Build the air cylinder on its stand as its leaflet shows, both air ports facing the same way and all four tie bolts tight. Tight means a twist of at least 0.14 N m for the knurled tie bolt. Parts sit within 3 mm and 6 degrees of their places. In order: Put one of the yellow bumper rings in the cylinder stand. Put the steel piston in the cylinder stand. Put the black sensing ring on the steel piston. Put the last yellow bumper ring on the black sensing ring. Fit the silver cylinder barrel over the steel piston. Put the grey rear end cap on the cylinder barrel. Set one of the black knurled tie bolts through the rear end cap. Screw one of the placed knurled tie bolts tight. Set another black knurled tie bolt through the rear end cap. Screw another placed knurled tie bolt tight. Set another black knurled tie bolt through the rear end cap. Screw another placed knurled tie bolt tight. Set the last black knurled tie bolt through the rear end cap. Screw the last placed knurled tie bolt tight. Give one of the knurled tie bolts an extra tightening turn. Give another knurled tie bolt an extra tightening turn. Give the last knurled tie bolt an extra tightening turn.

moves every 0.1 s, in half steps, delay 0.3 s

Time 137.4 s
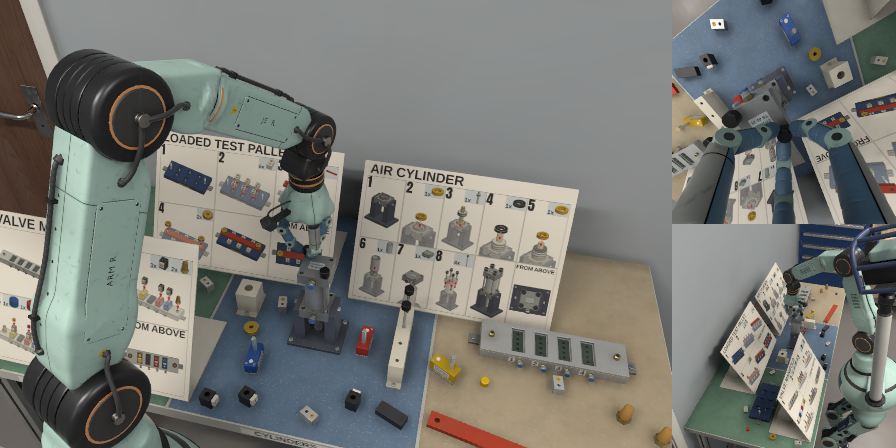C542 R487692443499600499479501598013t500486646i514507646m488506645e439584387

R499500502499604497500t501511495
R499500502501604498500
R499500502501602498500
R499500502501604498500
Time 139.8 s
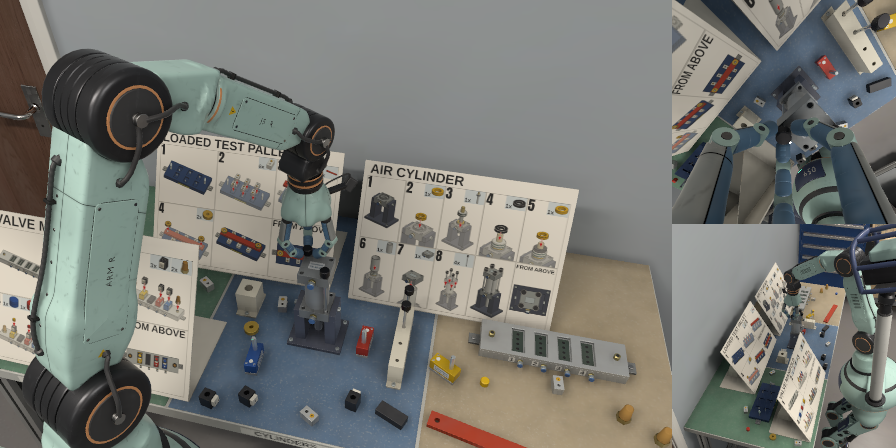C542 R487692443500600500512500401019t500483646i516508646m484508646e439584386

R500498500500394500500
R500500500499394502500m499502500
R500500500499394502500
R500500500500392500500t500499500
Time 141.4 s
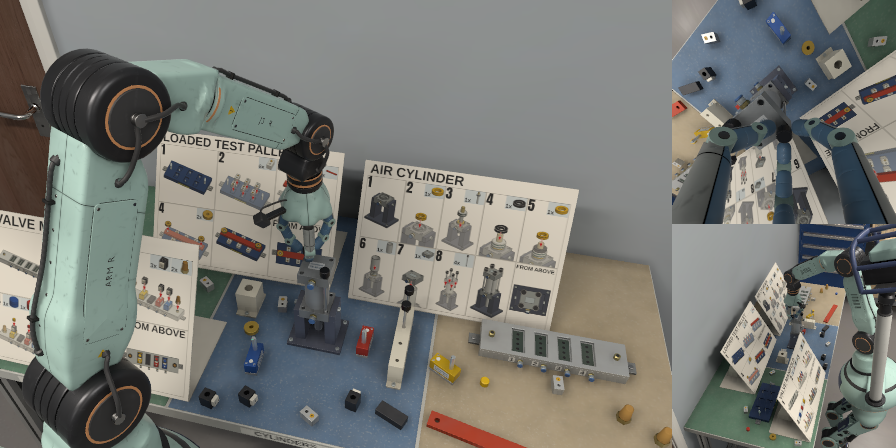C542 R487691443500600500478500597022t500481646i516509647m483510646e439584386

R500500500500396500500
R500500500500394500500
R500500500500392500500
R500500500500394500500
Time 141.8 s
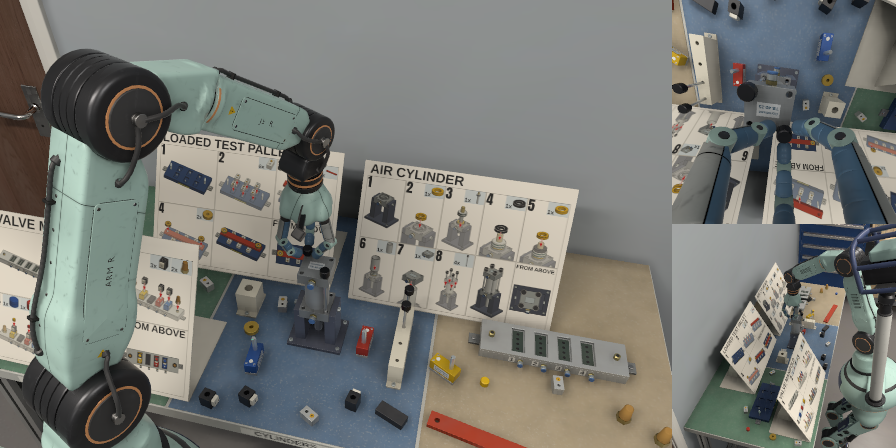C542 R487691443500600500413500550022t500481646i516509647m483510646e439583386

R500500500500402500500t500504500i496498500m504498500
R500500500500434500500
R500500500500474500500i496498500m504498500
R500500500500492500500t500504500i495497500m502499500
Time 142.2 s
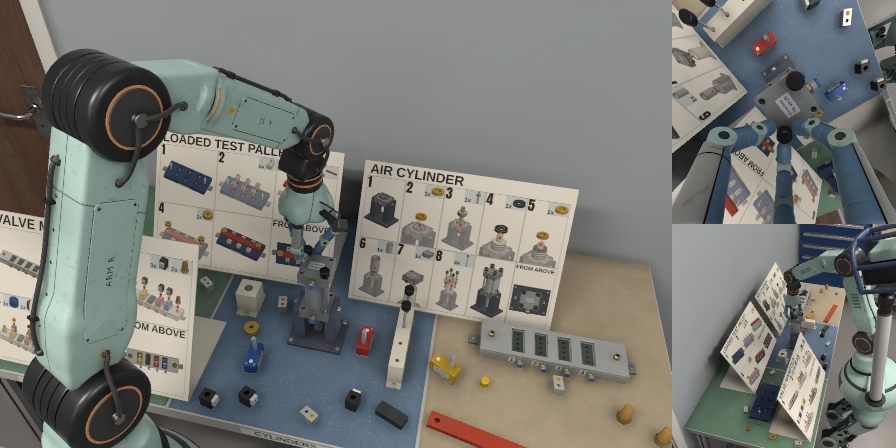C542 R487691443500600500404500472022t500481646i516509647m483510646e439584386

Ri500500499m499500500
Rt500501500i497498499m503498499
Rt500504498i492495496m508495496
R500502500500508500500t500506496i489493494m512494494
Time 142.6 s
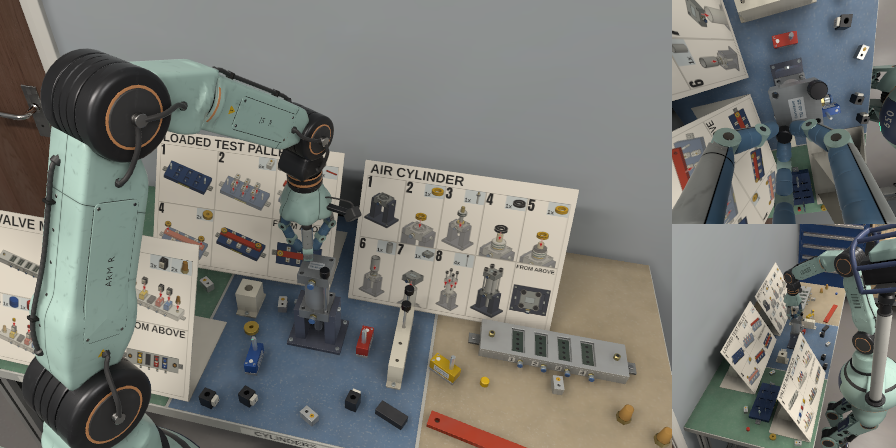C542 R487691443500600500417500444016t500485646i514508647m486508647e439584386

R500500500500546500500i489494494
R500500500500586500500t500506497
R500500500500606500500t500507497i488495494
R500500500500608500500t500508496i487494493m512493493
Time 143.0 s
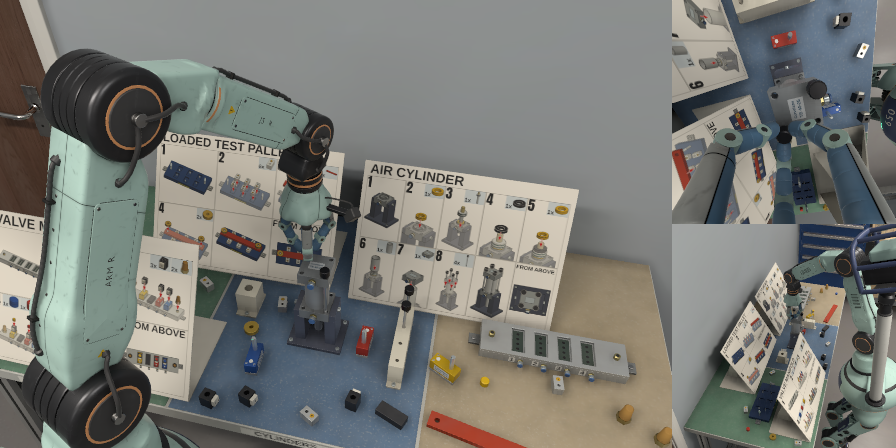C542 R487691443500600500413500450013t500486646i513507647m487507646e439584386

R500500500500608500500t500509496i486494492m513493493
R502500501498606499500
R502500501498608499500m513493493
R499500502501608498500i485493492
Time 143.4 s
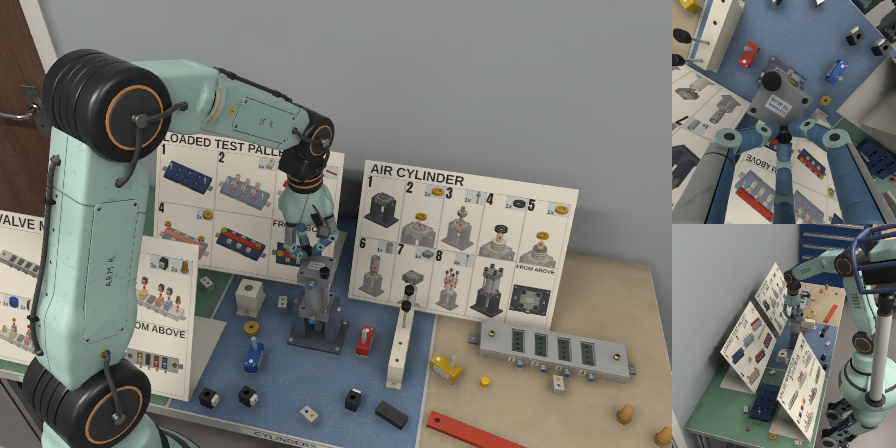C542 R487692443500600500404500526013t500486646i513506647m487507646e439584386

R499500502501608498500
R502500501500608500500
R502500501500608500500
R502500501500608500500
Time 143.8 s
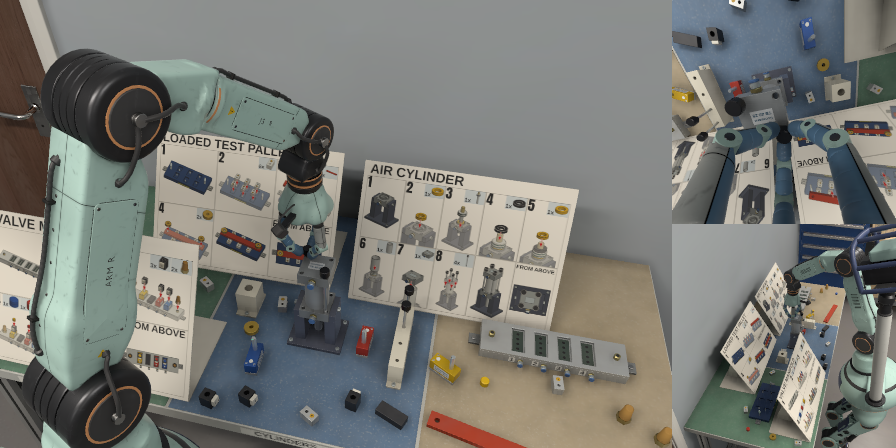C542 R487692443500600500453500588013t500486646i513506646m488507646e439584386

R502500501500608500500
R502500501498608499500t500509495i485495492
R502500501498606499500
R502500501500608500500
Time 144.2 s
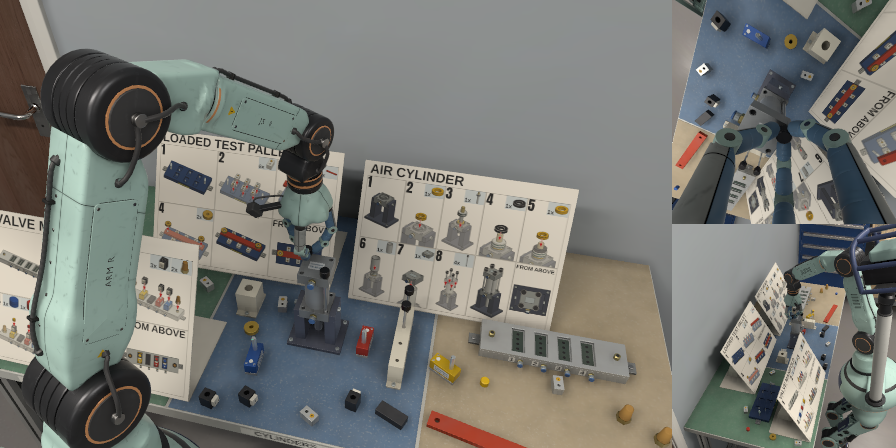C542 R487692443500600500533500594013t500486646i513506646m488507646e439584386

R500500500501608498500
R500500500501608498500
R500500500500608500500
R502500501500608500500
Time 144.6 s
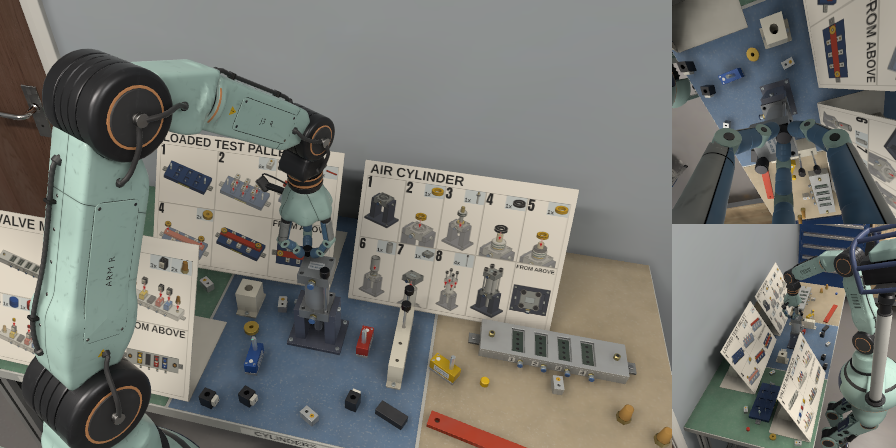C542 R487692443500600500591500541013t500485646i513506646m487507646e439584386

R502500501498608499500
R500498500498608499500
R500500500500608500500
R500500500501608498500
